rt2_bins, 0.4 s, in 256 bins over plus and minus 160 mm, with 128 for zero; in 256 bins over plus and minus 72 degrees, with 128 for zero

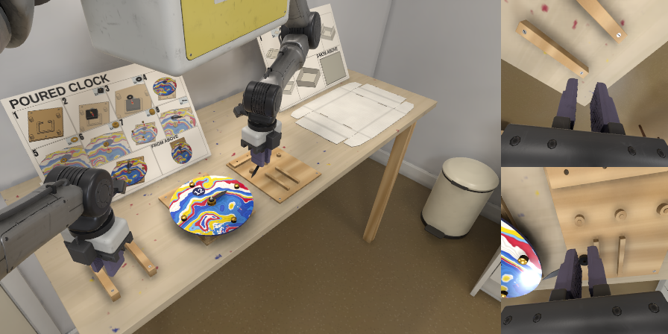R -24 -171 70, 0 0 -100, -17 -99 0, 12. L 19 271 95, 0 0 -100, -96 -29 0, 20. Base. Camera -399 448 624, 43 -65 -63, -83 -56 1

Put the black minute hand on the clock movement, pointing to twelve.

0 134 166 136 128 128 72 255 128 128 128 128 128 128 201 128 128 128
